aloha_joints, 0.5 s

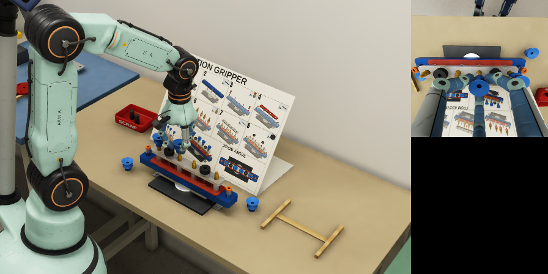R joints 2 -10 123 0 57 -78, 311 -10 998, -1 0 -100, 24 97 0, 23, tips 0 -19 146, 17 9 145, -17 9 145. Torso joints 191. Base. Camera -428 -1112 1966, 49 65 -58, 81 -59 2
[0.033, -0.172, 2.146, 0.008, 0.992, -1.368, 0.16, 0.000, -0.019, 0.146, 0.017, 0.009, 0.145, -0.017, 0.009, 0.145, 0.191, 0.000, 0.000, 0.000]

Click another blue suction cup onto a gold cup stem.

[0.033, -0.155, 2.166, 0.009, 0.955, -1.368, 0.05, 0.000, -0.009, 0.142, 0.004, 0.000, 0.138, -0.004, 0.001, 0.139, 0.191, 0.000, 0.000, 0.000]
